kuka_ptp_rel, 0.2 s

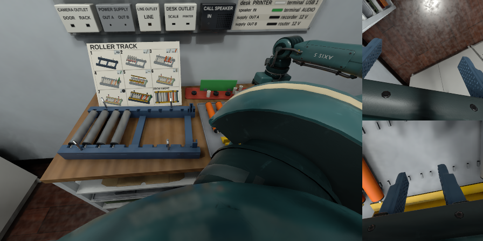R joints 75 131 -84 104 -82 83 19, 127 -628 105, 0 0 -100, -72 -69 0, 43. L joints -25 131 31 98 126 -84 26, 433 341 256, 0 0 -100, 0 100 0, 110. Torso joints 324. Base. Head -50 45. Camera 82 -62 454, 46 -53 -71, -76 -65 0

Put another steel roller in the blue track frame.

R: PTP_REL {A1 1.21, A2 0.29, A3 -1.93, A4 -10.11, A5 0.57, A6 0.67, A7 -10.91}
L: PTP_REL {A1 -0.05, A2 -0.02, A3 -0.03, A4 0.07, A5 -0.05, A6 0.10, A7 0.03}
